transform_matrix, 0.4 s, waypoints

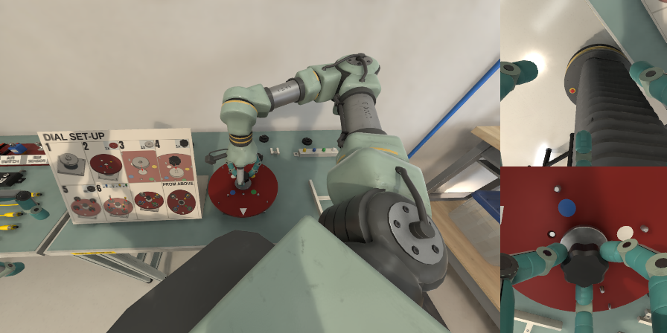R 363 -263 118, 0 0 -100, 70 -71 0, 37, tips 0 -26 146, 24 12 146, -23 14 146. L 432 198 239, 0 0 -100, 64 -77 0, 94, tips 0 55 147, 48 -27 147, -48 -27 146. Base. Camera 86 -53 540, 51 -45 -73, -66 -75 0
right matrix: 0.712 0.702 -0.001 0.363 0.702 -0.712 0.001 -0.263 0.000 -0.002 -1.000 0.118; gripper: 0.037; thumb: 0.000 -0.026 0.146; index: 0.024 0.012 0.146; middle: -0.023 0.014 0.146
left matrix: 0.769 0.639 0.000 0.432 0.639 -0.769 0.001 0.198 0.000 -0.001 -1.000 0.239; gripper: 0.094; thumb: 0.000 0.055 0.147; index: 0.048 -0.027 0.147; middle: -0.048 -0.027 0.146
base: 0.000 0.000 0.000

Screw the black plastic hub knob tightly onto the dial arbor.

right matrix: 0.946 -0.323 0.000 0.362 -0.323 -0.946 0.002 -0.263 -0.001 -0.002 -1.000 0.118; gripper: 0.022; thumb: 0.000 -0.011 0.140; index: 0.003 0.003 0.137; middle: -0.006 0.002 0.137
left matrix: 0.769 0.639 0.000 0.432 0.639 -0.769 0.001 0.198 0.001 0.000 -1.000 0.240
